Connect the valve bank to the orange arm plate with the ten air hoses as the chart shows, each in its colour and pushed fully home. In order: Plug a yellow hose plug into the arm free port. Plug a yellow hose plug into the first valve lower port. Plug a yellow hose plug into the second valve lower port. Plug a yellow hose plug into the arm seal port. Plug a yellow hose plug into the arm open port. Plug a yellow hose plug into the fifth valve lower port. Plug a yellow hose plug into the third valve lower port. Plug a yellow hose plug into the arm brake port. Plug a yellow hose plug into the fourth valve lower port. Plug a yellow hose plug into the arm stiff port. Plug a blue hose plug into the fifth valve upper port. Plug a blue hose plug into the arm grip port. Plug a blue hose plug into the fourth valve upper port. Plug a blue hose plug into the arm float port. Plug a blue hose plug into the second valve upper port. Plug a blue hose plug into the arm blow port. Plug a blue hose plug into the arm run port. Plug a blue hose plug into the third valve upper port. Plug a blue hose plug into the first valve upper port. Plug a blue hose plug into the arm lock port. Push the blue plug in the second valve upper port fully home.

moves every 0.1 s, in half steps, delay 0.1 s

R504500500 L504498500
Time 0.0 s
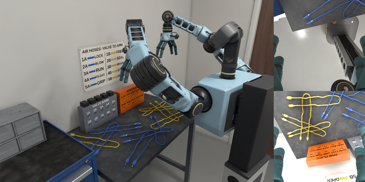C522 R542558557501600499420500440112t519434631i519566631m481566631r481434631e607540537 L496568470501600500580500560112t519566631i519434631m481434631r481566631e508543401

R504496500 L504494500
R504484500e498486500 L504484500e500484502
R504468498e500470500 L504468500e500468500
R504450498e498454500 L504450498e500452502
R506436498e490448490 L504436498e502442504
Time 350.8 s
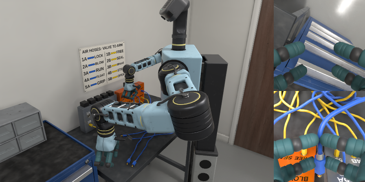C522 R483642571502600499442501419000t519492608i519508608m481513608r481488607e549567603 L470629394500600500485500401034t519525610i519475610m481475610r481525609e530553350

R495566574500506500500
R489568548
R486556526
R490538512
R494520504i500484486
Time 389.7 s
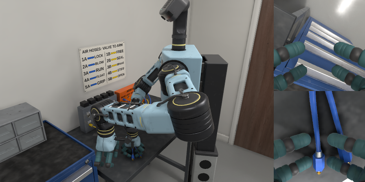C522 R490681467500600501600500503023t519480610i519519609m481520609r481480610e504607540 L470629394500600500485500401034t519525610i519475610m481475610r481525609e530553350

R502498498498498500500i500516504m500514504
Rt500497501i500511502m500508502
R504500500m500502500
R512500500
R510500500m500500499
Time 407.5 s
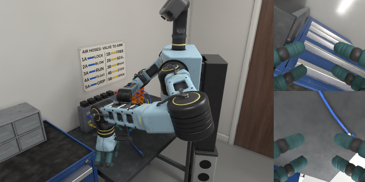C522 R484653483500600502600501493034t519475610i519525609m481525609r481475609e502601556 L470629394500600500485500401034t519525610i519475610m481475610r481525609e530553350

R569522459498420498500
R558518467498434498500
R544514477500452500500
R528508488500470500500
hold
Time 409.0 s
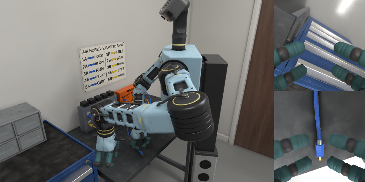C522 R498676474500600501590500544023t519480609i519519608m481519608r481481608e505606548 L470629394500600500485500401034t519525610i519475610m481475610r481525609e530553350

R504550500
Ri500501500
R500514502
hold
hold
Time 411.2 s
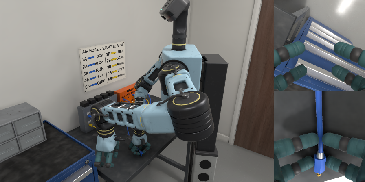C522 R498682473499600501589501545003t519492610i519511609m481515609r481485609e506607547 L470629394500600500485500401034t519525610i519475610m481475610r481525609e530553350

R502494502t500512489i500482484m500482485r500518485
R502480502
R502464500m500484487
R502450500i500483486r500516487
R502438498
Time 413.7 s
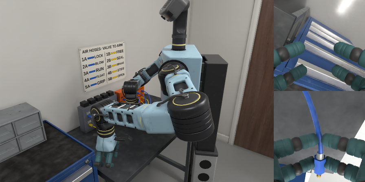C522 R487639490500600500588501453001t519492609i519510608m481512607r481488608e503597564 L470629394500600500485500401034t519525610i519475610m481475610r481525609e530553350

R471434598500586498500e505430584
R473438598500586498500e519440580
R477442604500584500500
R482452610502580500500
R490468622502578498500
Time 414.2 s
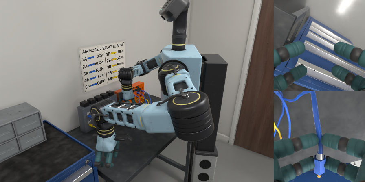C522 R481627509500600500548500412001t519492609i519510608m481512607r481488608e507585581 L470629394500600500485500401034t519525610i519475610m481475610r481525609e530553350

R498482632502574498500
R506492640500572500500
R510498646502570500500
R512502646502570500500
R514502646502568500500
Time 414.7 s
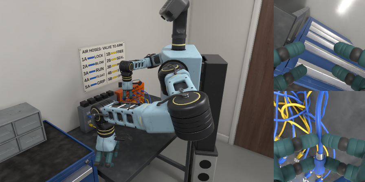C522 R481625536501600500499500400001t519492609i519510608m481512607r481488608e528577597 L470629394500600500485500401034t519525610i519475610m481475610r481525609e530553350

R518506642502566500500
R524512638502560500500
R532522636502554500500
R540528631502546500500
R548534631500540500500
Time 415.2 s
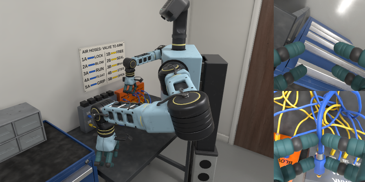C522 R485629564501600500459500409001t519492609i519510608m481512607r481488608e549562604 L470629394500600500485500401034t519525610i519475610m481475610r481525609e530553350

R552540627500534500500
R546550619500528498500
R533564608500520496500
R515578588500512496500
R501590570
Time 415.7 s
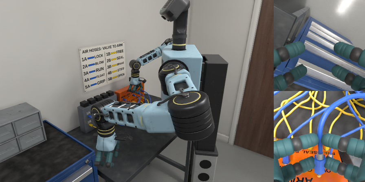C522 R492639587502600498443500418001t519492609i519510608m481512607r481488608e559552604 L470629394500600500485500401034t519525610i519475610m481475610r481525609e530553350

R491590548500502498500
R486578532
R488558516
R492536508
R496518500
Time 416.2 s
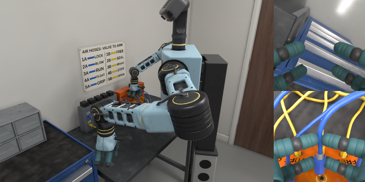C522 R490654594504600498442500419001t519492609i519510608m481512607r481488608e554560604 L470629394500600500485500401034t519525610i519475610m481475610r481525609e530553350

hold
R500502498
hold
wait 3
R496500498502502504500
R490500496504504506500
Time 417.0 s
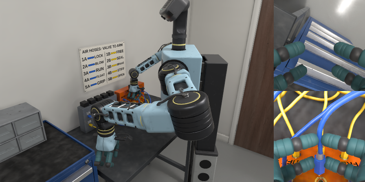C522 R489655594502600499442500419001t519492608i519509608m481512607r481488608e553561604 L470629394500600500485500401034t519525610i519475610m481475610r481525609e530553350

R488502498
R490500500t500511491
R488500506
R488498510
R484500514
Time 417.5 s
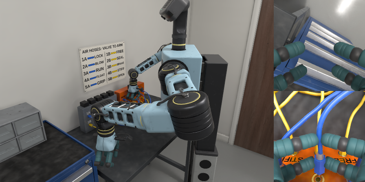C522 R487655594501600500441500420001t519492608i519509608m481512607r481488608e552562604 L470629394500600500485500401034t519525610i519475610m481475610r481525609e530553350

R482500514
R480500514
R480500516
R480498516
R480500516
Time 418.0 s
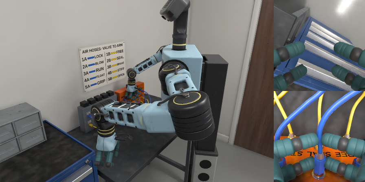C522 R484655597501600500440500420001t519492608i519509608m481512607r481488608e550565604 L471629394500600500485500401034t519525610i519475610m481475610r481525609e530553350

R482500514
hold
R494500504
R500500500
R502500498500500500500
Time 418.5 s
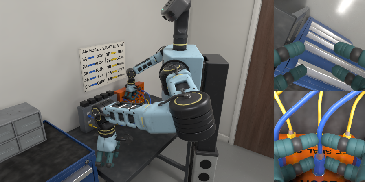C522 R483655598500600500441500420001t519492608i519509608m481512607r481488608e550565604 L471629394499600500485500401034t519525610i519475610m481475610r481525609e530553350

hold
R500500500
hold
hold
Rt500509492i500486488m500487490r500514489
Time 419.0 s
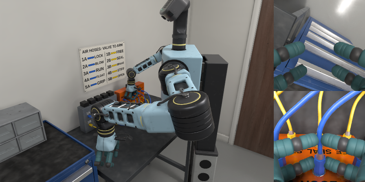C522 R483655597500600500440500420001t519492608i519509608m481512607r481488608e550565604 L470629394500600500485500401034t519525610i519475610m481475610r481525609e530553350

Rt500499497i500497495m500496496r500504495
Rt500487500i500510500m500508501r500492500
Rt500485501i500515501m500512502r500487501
Rt500485502i500517502m500514503r500487502
Rt500492501i500510502m500508502r500492502
Rt500497501i500504501r500497501
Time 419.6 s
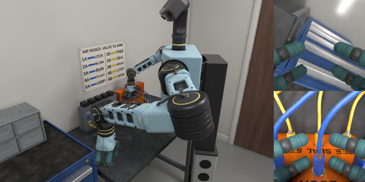C522 R483656598500600500441500420031t519476609i519524609m481524609r481476609e550565604 L470629394500600500485500401034t519525610i519475610m481475610r481525609e530553350

hold
hold
hold
R504494498
R506482496
R514464490
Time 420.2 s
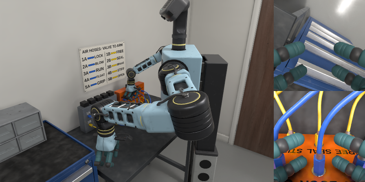C522 R483655598501600500440500420035t519475610i519525609m481525610r481475610e551564604 L470629394500600500485500401034t519525610i519475610m481475610r481525609e530553350

R524442480
R530434474
R530442474
R524458482498500498500
hold
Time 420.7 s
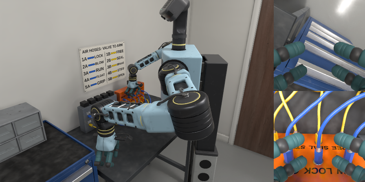C522 R487645594500600500441500420035t519475610i519525609m481525610r481475610e556556604 L470629394500600500485500401034t519525610i519475610m481475610r481525609e530553350

R508490496
hold
hold
hold
R510488502502500502500t500497503i500503503m500503503r500497503
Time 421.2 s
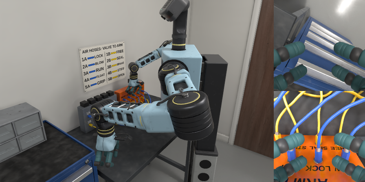C522 R488643593501600499440500420035t519475610i519525609m481525610r481475610e557555604 L470629394500600500485500401034t519525610i519475610m481475610r481525609e530553350

R518474506502502504500t500486514i500517518m500517518r500483518
R532450512504502506500t500473520i500530521m500530521r500470521
R548428515506502508500t500466517i500533517m500533517r500467517
R558410519508502510500t500476508e578414471
R564400521508504510500i500515501m500515501r500485501e587410459
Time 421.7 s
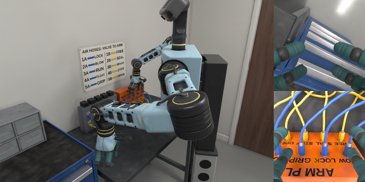C522 R495633595497600503440500420104t518439632i519559632m481559632r481441632e565544602 L470629394500600500485500401034t519525610i519475610m481475610r481525609e530553350

R564398521508504512500t500495499
R560402521508504510500
R550420515506502508500
R538442511504502506500
R524466508
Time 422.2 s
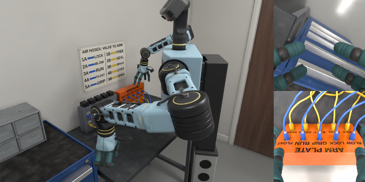C522 R505615599490599509438500422112t518434631i519566631m481566631r481434631e581530591 L470629394500600500485500401034t519525610i519475610m481475610r481525609e530553350

hold
hold
hold
hold
hold
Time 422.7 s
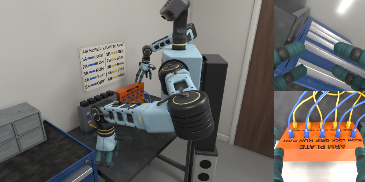C522 R507613600489599509438500422112t518434631i519566631m481566631r481434631e583529590 L470629394500600500485500401034t519525610i519475610m481475610r481525609e530553350

R494498488
R482498474502500500500
R459500451502500502500
R437502429
R417502411502500504500
R405500399504500504500
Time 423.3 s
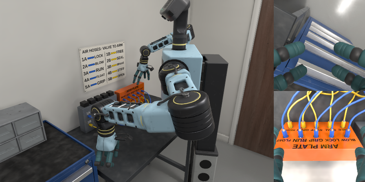C522 R500613592489599510438501422112t518434631i519566631m481566631r481434631e575533595 L470629394500600500485500401034t519525610i519475610m481475610r481525609e530553350

R402500389504500506500
R408500381
R418500373502500506500
R430496369502500506500
R442496367502500506500
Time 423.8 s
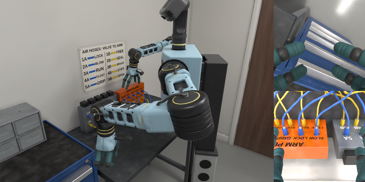C522 R480614567487598512438501422112t518434631i519566631m481566631r481434631e550559604 L470629394500600500485500401034t519525610i519475610m481475610r481525609e530553350

R448496367502500506500e353626460
R448498369502500506500e353600442
R444496373504500506500e353564434
R438498381e361526432
R438498391502498504500e373492434
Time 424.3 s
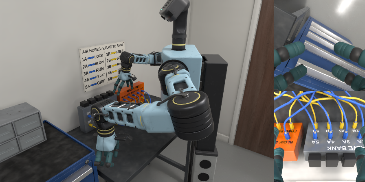C522 R470613543484598514437501422112t518434631i519566631m481566631r481434631e521578594 L470629394500600500485500401034t519525610i519475610m481475610r481525609e530553350

R447498413502498504500e401474449
R461498437e429470463
R478498464e462478481
hold
hold
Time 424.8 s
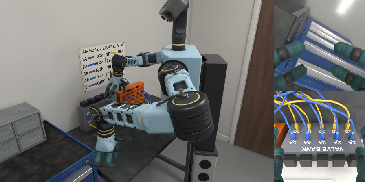C522 R461613529482597516437501422112t518434631i519566631m481566631r481434631e507574586 L470629394500600500485500401034t519525610i519475610m481475610r481525609e530553350

hold
hold
hold
R490506500498500500500t500512500i500488500m500488500r500512500
R476514500496500496500
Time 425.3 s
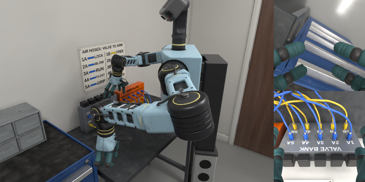C522 R460613528482597515438501422111t518437631i519564631m481564631r481436631e507574586 L470629394500600500485500401034t519525610i519475610m481475610r481525609e530553350

R454526499492500492500t500511500i500489500m500489500r500511500
R434538497488500488500t500511500i500489500m500489500r500510500
R420550497486500484500t500512498i500489500m500489500r500511500
R412558499486500484500t500511493i500489496m500489496r500511497
R416566503486500484500t500514485i500489489m500489489r500510490
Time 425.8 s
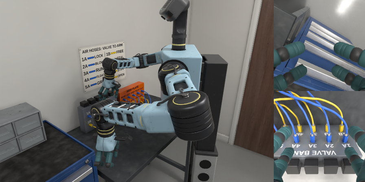C522 R447621527491599508438501422072t519457629i519546631m481546631r481454631e502577581 L470629394500600500485500401034t519525610i519475610m481475610r481525609e530553350

R424572509486500486500t500515483i500485483m500485483r500514484
R440576515488500490500t500512487i500486484m500486484r500515484
R456578519492500492500t500508492i500488488m500488488r500512487
R470568518494500496500t500503497i500495494m500493492r500508491
R480552514496500498500t500502498i500497497m500497497r500503496
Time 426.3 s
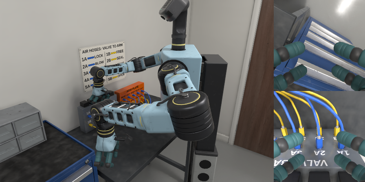C522 R435636529501600501437501422037t519474611i519527612m481527612r481473612e498581573 L470629394500600500485500401034t519525610i519475610m481475610r481525609e530553350

R490530510i500498498m500498498r500502498
Rt500503498i500495498m500496499r500504499
Rt500500499i500499499m500499499r500501499
R502500502t500499500i500500499
Rt500499501
hold
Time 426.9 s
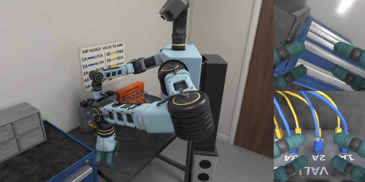C522 R434640530501600500437500422034t519475609i519525610m481525610r481475610e498582572 L470629394500600500485500401034t519525610i519475610m481475610r481525609e530553350

R502504502t500502499i500498499m500498499r500502499
R502514502t500506497i500491496m500491496r500509496
R500524504t500502499i500496499m500497499r500503499
R500534504t500507497i500490495m500490495r500510495
R500538504t500500502i500502502m500502502r500498502
R500540506
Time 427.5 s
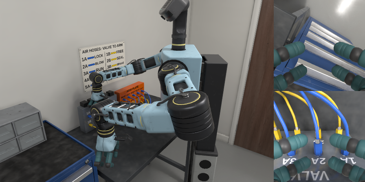C522 R433645531501600500437500422020t519481607i519517606m481517606r481483606e498584571 L470629394500600500485500401034t519525610i519475610m481475610r481525609e530553350

R500542506t500497502
R500542506i500502501r500498501
R500540506m500501500
R500538508
R500530508
